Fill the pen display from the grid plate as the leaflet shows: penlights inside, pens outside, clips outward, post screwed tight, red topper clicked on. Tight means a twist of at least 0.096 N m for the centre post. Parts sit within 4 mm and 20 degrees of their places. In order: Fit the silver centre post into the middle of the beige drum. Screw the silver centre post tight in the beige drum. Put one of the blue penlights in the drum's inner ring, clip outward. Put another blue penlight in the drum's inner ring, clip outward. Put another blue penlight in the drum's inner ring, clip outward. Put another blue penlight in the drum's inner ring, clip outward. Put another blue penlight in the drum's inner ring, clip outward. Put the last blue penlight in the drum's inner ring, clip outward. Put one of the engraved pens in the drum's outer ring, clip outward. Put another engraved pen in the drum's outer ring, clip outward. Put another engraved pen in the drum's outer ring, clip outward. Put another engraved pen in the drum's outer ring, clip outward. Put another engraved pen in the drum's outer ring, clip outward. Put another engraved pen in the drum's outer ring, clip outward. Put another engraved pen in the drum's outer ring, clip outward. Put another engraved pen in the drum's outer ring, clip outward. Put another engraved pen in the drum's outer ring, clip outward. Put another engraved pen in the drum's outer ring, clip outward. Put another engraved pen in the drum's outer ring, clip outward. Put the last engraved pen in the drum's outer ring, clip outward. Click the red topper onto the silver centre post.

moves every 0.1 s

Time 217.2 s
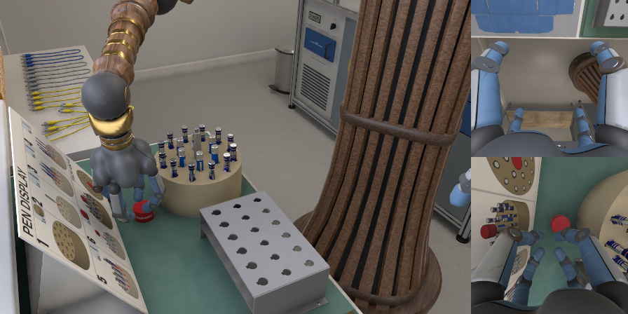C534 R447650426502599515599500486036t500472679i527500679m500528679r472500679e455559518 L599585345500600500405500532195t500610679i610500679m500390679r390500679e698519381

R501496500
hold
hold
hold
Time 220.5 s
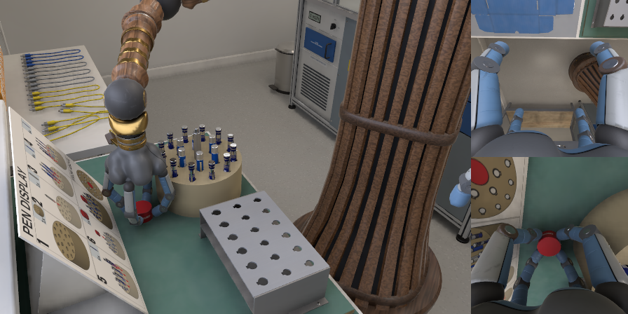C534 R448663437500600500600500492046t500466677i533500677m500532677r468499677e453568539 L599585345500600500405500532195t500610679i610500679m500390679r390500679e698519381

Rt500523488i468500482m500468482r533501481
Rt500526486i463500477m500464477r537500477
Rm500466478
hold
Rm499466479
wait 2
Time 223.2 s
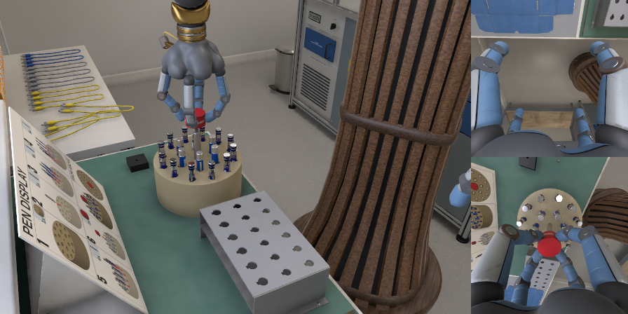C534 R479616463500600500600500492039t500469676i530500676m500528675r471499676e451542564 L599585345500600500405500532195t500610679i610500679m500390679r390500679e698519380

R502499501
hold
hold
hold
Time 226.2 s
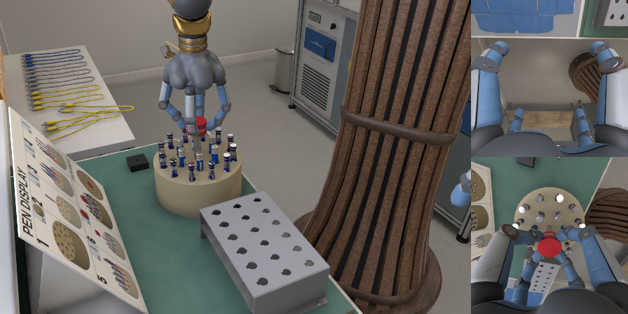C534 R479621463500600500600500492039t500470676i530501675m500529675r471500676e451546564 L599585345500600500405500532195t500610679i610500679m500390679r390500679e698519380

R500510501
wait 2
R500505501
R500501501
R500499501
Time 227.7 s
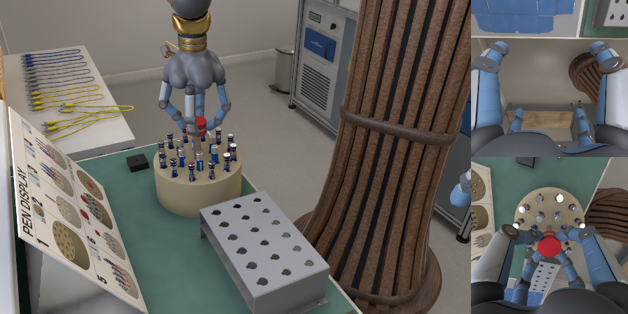C534 R479621463500600500600500492041t500469676i531501676m501529676r471500676e451546564 L599585345500600500405500532195t500610679i610500679m500390679r390500679e698519380

Rt500499500m500501500
Rt500498500i501500500m500501500r499500500
Rt500498500i502500500m500502499r499500500
Rt500494500i506500500m500507500r493500500
Rt500492501i510499501m500511501r488500501
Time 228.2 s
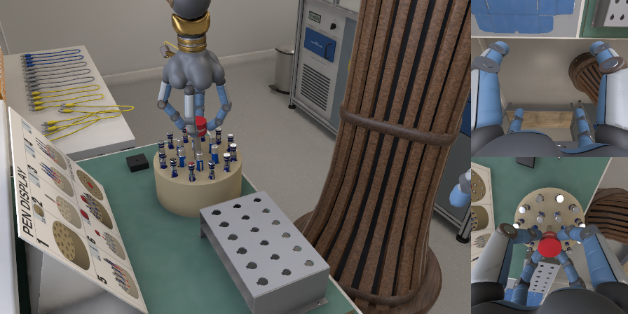C534 R479621463500600500600500492048t500465677i534501677m501533676r467500677e451546564 L599585345500600500405500532195t500610679i610500679m500390679r390500679e698519380

Rt500492502i509499502m499511502r489500502
Rm499507502
R502497500t500497501
R501486500
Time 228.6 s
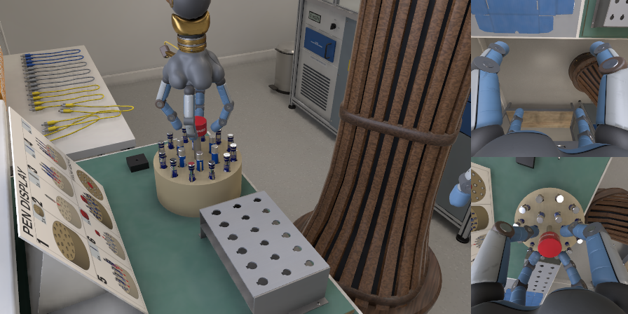C534 R479621463500600500600500492066t500458678i542500678m500543679r457500678e451546564 L599585345500600500405500532195t500610679i610500679m500390679r390500679e698519380

R501472501i501500500e499482497
R500458502
R498448503
R493445508e502472506
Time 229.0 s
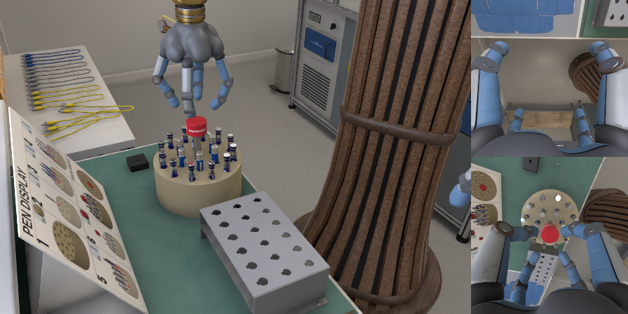C534 R479604464500600499600500492067t500457678i543500678m500544679r457500679e451536565 L599585345500600500405500532195t500610679i610500679m500390679r390500679e698519381

R485448514e504473513
R473459522e506481524
R463473530e508491531
R459487534e509499533
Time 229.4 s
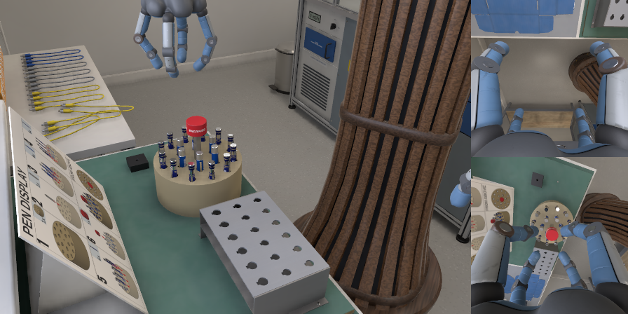C534 R467586473500600500600500492067t500457678i543500678m500544679r457500679e454527576 L599585345500600500405500532195t500610679i610500679m500390679r390500679e698519380

R460496533e509504530
R468499527e507505522
R478499519e504504512
R490499509e501501503
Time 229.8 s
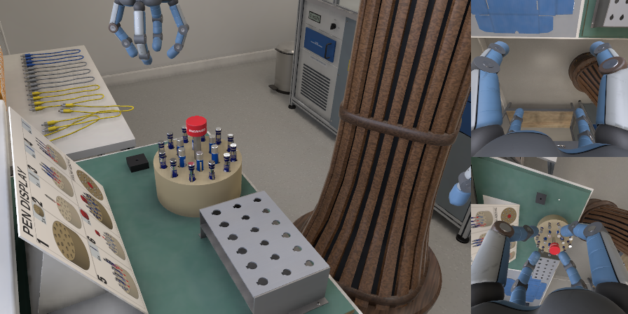C534 R453585485501600499600499492067t500457678i543500678m500544679r457500679e458530588 L599585345500600500405500532195t500610679i610500679m500390679r390500679e698519380

Re500497499
hold
hold
R501499501
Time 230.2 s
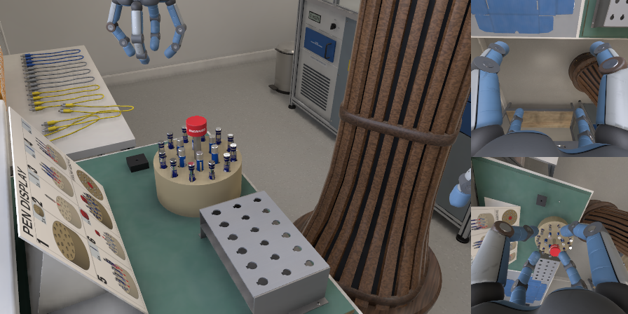C534 R452585485500600500600500492067t500457678i543500678m500544679r457500679e458529589 L599585345500600500405500532195t500610679i610500679m500390679r390500679e698519380

hold
hold
R501499501
hold
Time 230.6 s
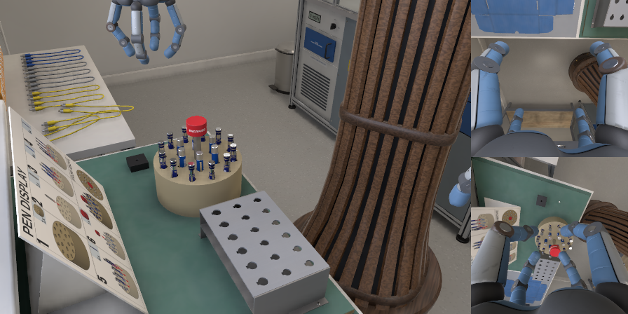C534 R452585485500600500600500492067t500457678i543500678m500544679r457500679e458529589 L599585345500600500405500532195t500610679i610500679m500390679r390500679e698519380

hold
hold
hold
hold
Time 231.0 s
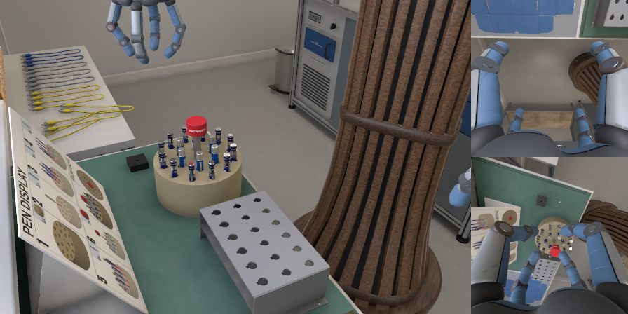C534 R452585485500600500600500492067t500457678i543500678m500544679r457500679e458529589 L599585345500600500405500532195t500610679i610500679m500390679r390500679e698519380

done
